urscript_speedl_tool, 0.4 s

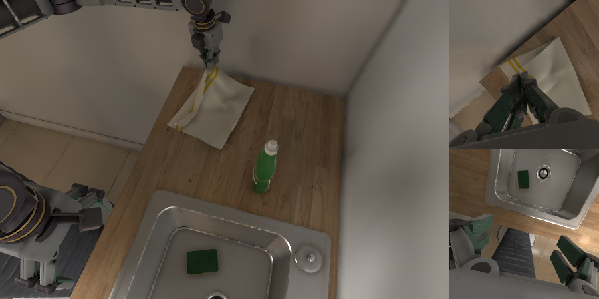R -234 451 81, 0 100 0, -26 0 -97, 112. L -34 586 663, 9 99 12, 80 -1 -59, 2. Camera 1625, 1 87 49, 100 -2 0

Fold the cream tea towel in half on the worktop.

speedl(in_tool([0.000, 0.000, 0.000, 0.00, 0.00, 0.00]), a=5) # right
rq_move(0) # right
speedl(in_tool([0.020, -0.102, 0.128, 0.07, -0.01, -0.45]), a=5) # left
rq_move(248) # left
